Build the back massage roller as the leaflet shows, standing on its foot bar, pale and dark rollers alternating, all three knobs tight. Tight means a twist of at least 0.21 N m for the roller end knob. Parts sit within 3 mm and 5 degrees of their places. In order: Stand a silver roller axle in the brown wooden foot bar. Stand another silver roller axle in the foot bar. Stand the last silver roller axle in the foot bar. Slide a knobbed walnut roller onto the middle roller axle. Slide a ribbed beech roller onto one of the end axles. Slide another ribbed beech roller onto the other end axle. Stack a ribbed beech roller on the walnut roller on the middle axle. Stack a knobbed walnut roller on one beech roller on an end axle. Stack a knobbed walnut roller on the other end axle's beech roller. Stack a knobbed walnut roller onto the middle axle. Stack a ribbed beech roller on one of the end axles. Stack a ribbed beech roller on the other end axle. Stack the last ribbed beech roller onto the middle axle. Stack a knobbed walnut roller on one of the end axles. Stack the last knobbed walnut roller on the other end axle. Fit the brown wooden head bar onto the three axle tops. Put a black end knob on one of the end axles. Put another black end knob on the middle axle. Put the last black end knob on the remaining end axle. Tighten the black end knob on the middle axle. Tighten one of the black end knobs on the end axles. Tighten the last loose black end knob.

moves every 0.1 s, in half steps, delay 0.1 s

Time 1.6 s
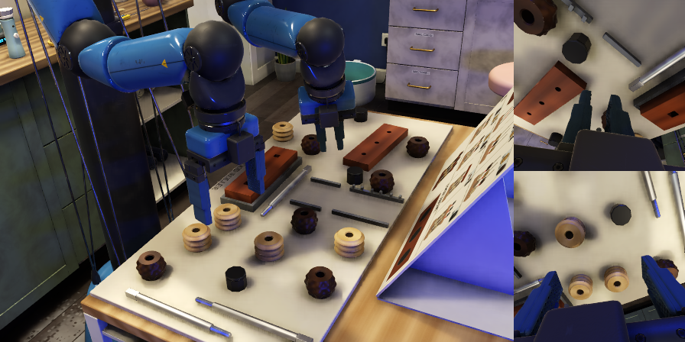C530 R481610420500600499428500431094e424564475 L525621481512595530401509509020e486564537

L463506489512536504500
L461506491512536504500
L461506491514532502500
L463504492514530502500
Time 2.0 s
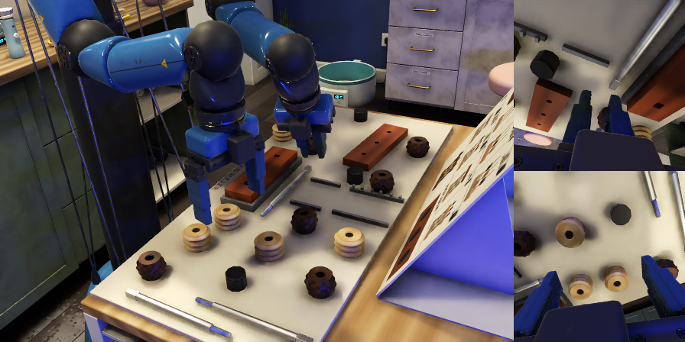C530 R481610420500600499428500431094e424564475 L517622479518592534406505534020e481563534

L468504493511526502500
L479502495507518503500
L490500497504510502500
L497500500
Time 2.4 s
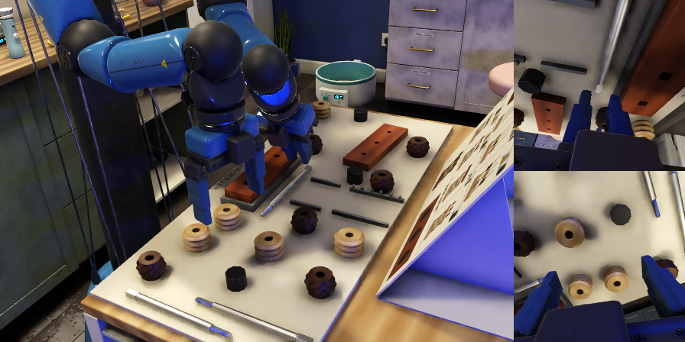C530 R481610420500600499428500431094e424564475 L511623477523589538414500552020e477562532

hold
hold
R487506492501498502460 L500512500
R473514483502496506460 L501526502
R456524465505492511460 L500538500
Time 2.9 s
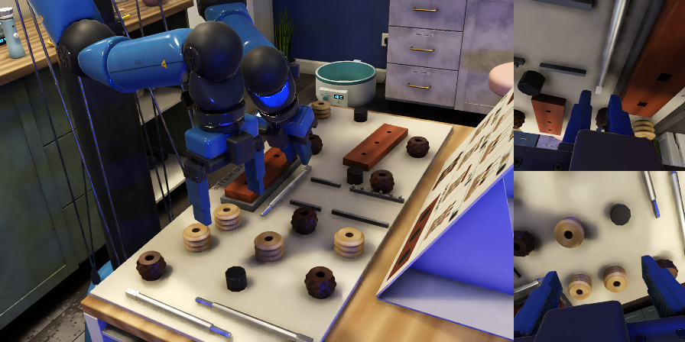C530 R480611419500600500428499430094e424564474 L510624477524589539415500553020e477562531

R441530449508488514500 L500542497
R430536439509484516460 L500534497
R423540440510482515461 L499518498498500501480
R421538444512480514500 L500506500
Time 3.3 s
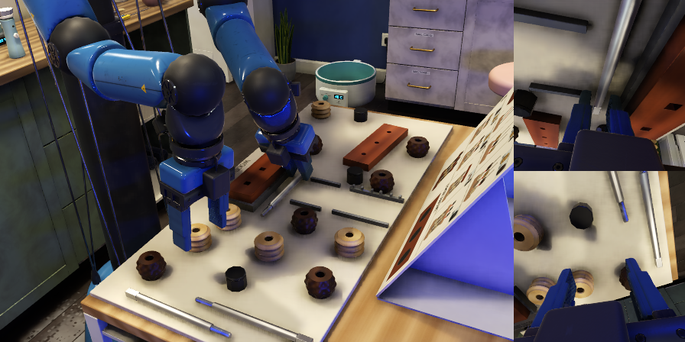C530 R468618409489599505435497424053e423561467 L511633477524589539415500553020e477560529

R428534451510482510500
R447522464507486507500
R468512476505490504500
R485504489
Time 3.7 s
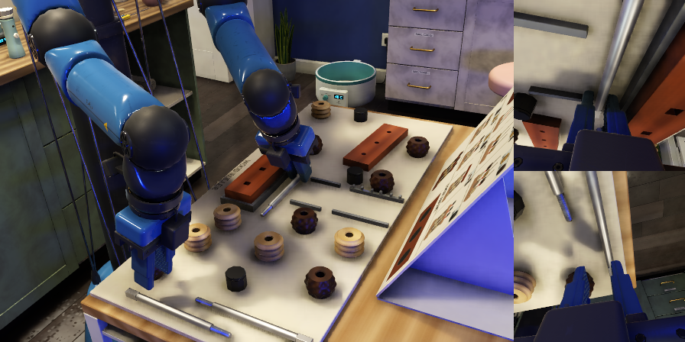C530 R453625399481598511445499417028e421555458 L511633477524589538415500553015e478560529

R496500498
R501500502500500500500
L501500502
L501490502
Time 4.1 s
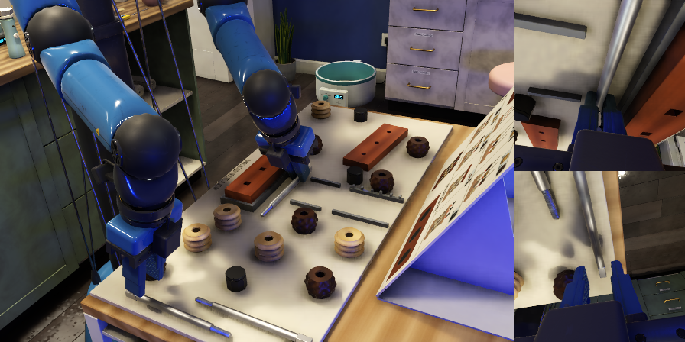C530 R450626397480597512448500415028e420554457 L510633477523589538415500553009e478560529

R500498500 L503476500
L503460498497500502500
L502452499493500505500
L507462495487500509500
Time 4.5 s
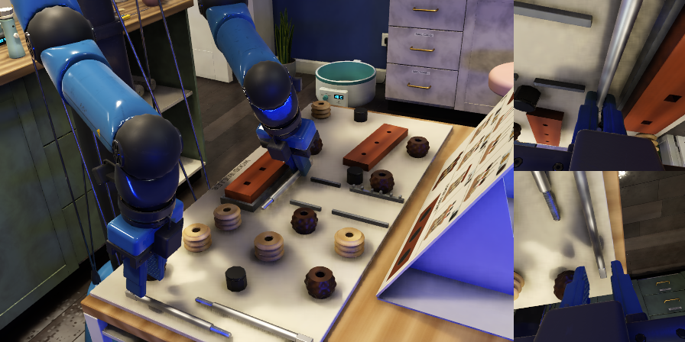C530 R451626397480597512448500415028e420554457 L511630477523590538415500553009e477561531

L514478492479500515500
L517488490474500519500
L518492487471500521500
L514494488468500520500
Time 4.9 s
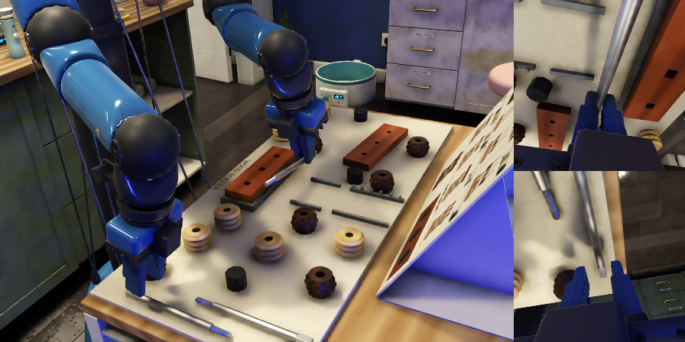C530 R451626397480597512448500415028e420554457 L514623475513596523415498553009e480565537

L510492490467502519500
L506490491467502519500
L501488494467500519500
L499486498467500519500
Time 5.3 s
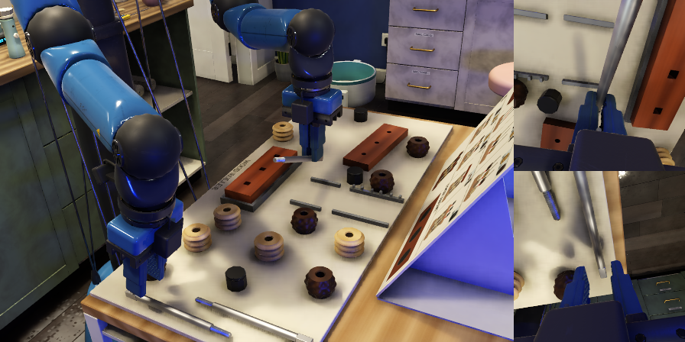C530 R451626397480597512448500415028e420554457 L516621473497600499416499554009e483570545

L496486501466502517500
L492484503466502517500
L487482506467502519500
L485482510467502519500
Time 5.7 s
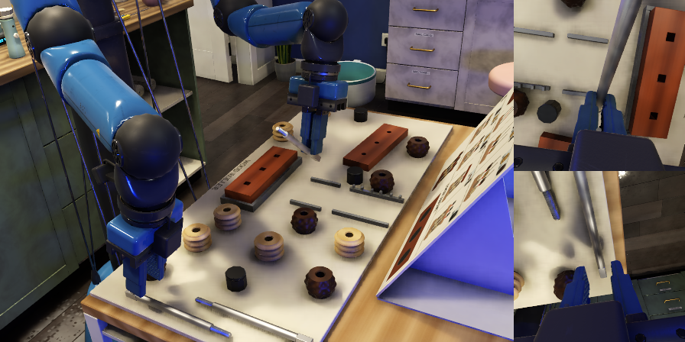C530 R451626397480597512448500415028e420554457 L515618473484595473417501555009e483574555

L483484514467502519500
L478486518468502520500
L476488522468500520500
L474492526468498520500
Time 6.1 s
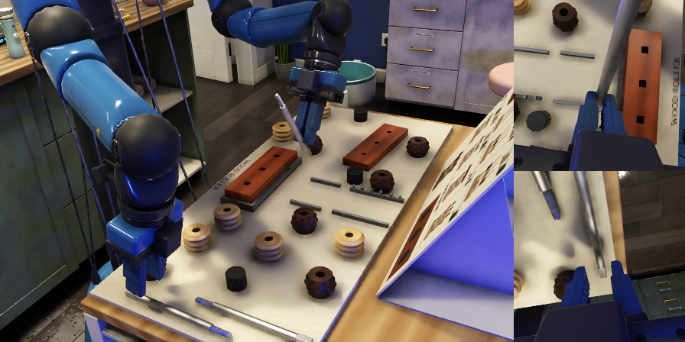C530 R451626397480597512448500415028e420554457 L511614476470582451417503556009e480578566

L470494531469498522500
L469498536469498522500
L469504536469496522500
L473510531474496519500
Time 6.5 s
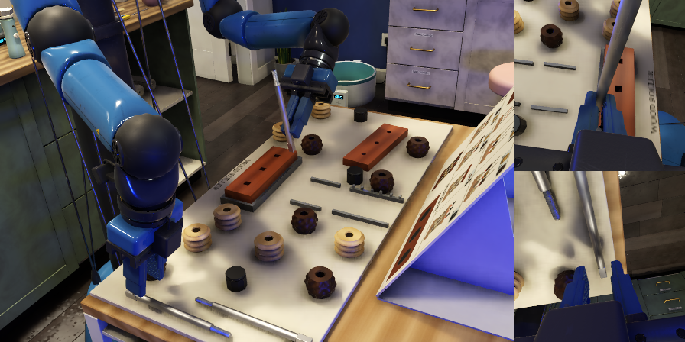C530 R451626397480597512448500415028e420554457 L505613482459562433416502554009e473582578

L480514527480496514500
L486512515490498510500
L492510506496498505500
L496506501498500501500
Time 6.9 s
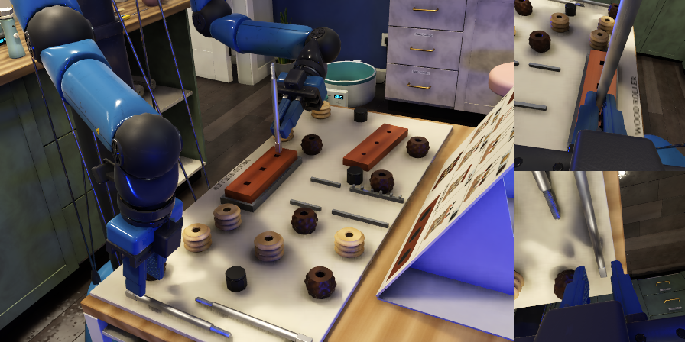C530 R451626397480597512448500415028e420554457 L501616488454546424414500551009e467582584

L498502501
hold
hold
hold
hold
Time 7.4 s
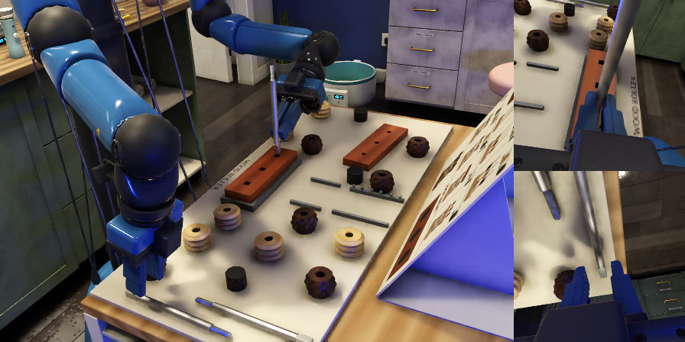C530 R451626397480597512448500415028e420554457 L500617488454545423414500551009e466583584

L498502501498500501500
L498504501
L498506501
L498508501
L497508500
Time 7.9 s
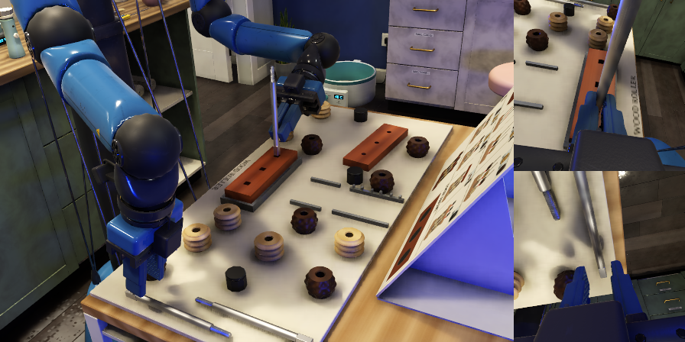C530 R451626397480597512448500415028e420554457 L500618488454544423414500551009e466583584

L499508498
L500508500
L500508500
L500510500
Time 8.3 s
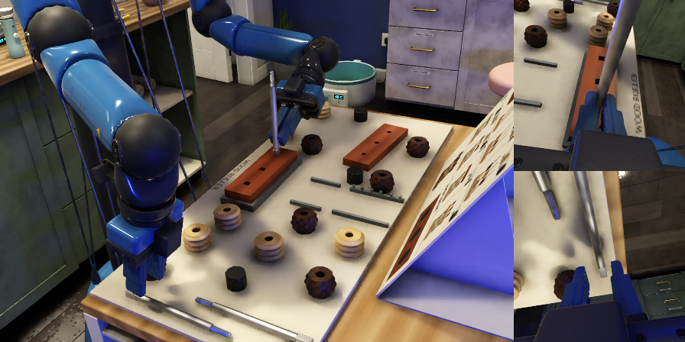C530 R451626397480597512448500415028e420554457 L500620488454544423414500551009e466583584

L500510500
L500508500
L500508500
L500506500
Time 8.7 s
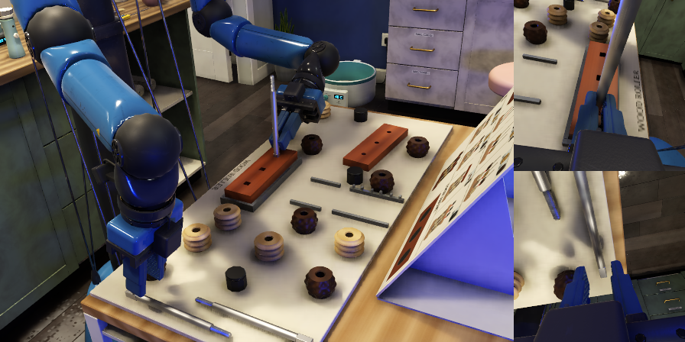C530 R451626397480597512448500415028e420554457 L500622488454544423414500551009e467582584

L500504500
hold
hold
L500500500
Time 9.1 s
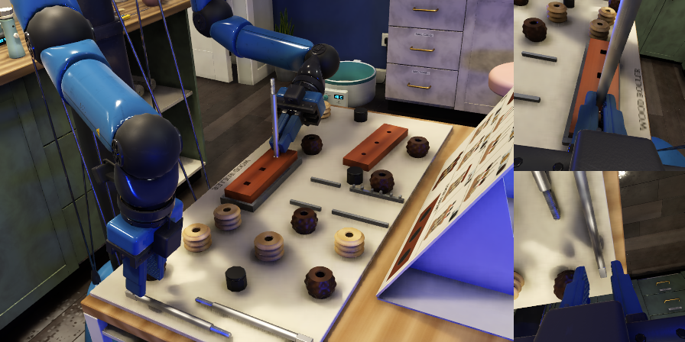C530 R451626397480597512448500415028e420554457 L500623488454544423414500551009e467582584

hold
R500502500 L500500500498500501515
R500510500
R500520500
R499530498
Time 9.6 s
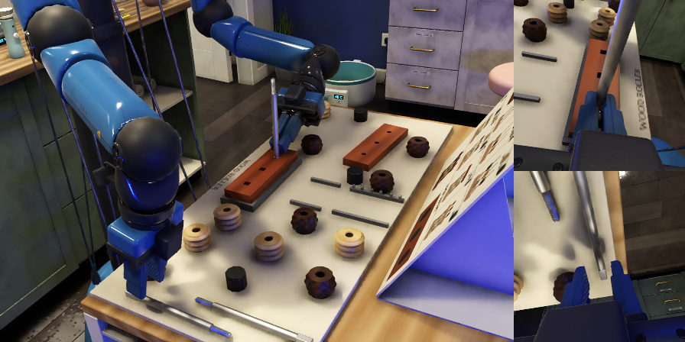C530 R451627397480597512448500415028e421554456 L500623488454544423414500551009e467582584

R499536498
R499528498
R499514498500500500472 L500498503
R500504500 L504496509
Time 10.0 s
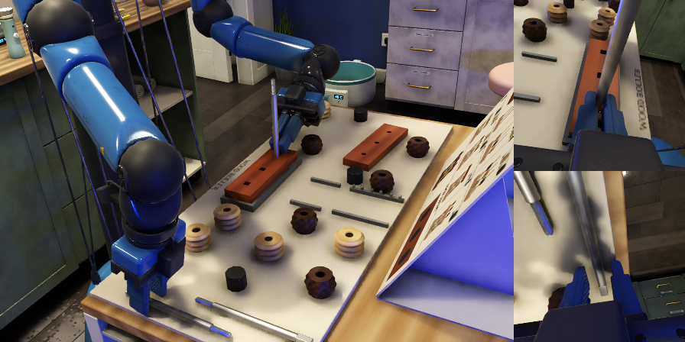C530 R450634397480597512448500415028e422551454 L500623488454544423414500551009e467582584

R500500500 L510492517502498499500
L522484524503496498500
L533480526506492498500
L542480514510484497500
